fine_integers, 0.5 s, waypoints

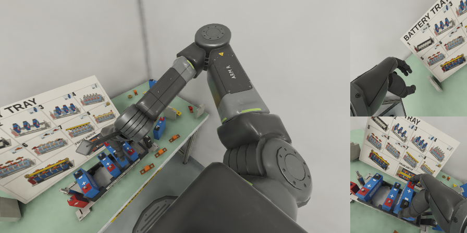R 370 -33 122, -3 24 -97, 99 13 0, 90, tips 15 -4 124, 24 101 125, 6 101 125, -10 43 56, -22 42 51. L 456 341 216, 0 0 -100, -100 0 0, 36, tips 15 -21 124, 24 -72 125, 6 -72 126, -10 -40 66, -21 -39 59. Base. Head -42 45. Camera 85 -53 531, 48 -47 -74, -67 -74 5
37031,-3292,12154,-19491,-22097,-2383,9024,1499,-389,12407,2362,10137,12451,625,10133,12523,-981,4311,5611,-2181,4165,5095,45568,34107,21568,22177,-22237,-40,3593,1481,-2115,12423,2384,-7226,12513,598,-7191,12574,-973,-3987,6591,-2123,-3875,5925,0,0,0,-7320,7870

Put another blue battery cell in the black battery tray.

37089,-3254,11027,-19508,-22108,-2400,7552,1714,4034,12109,2229,7356,12646,586,7831,12422,-992,4333,5605,-2113,4084,5161,45552,34097,21570,22185,-22246,-49,3590,1491,-2153,12428,2395,-7178,12585,601,-7197,12571,-978,-3987,6546,-2061,-3890,5891,2,11,-1,-7293,7870
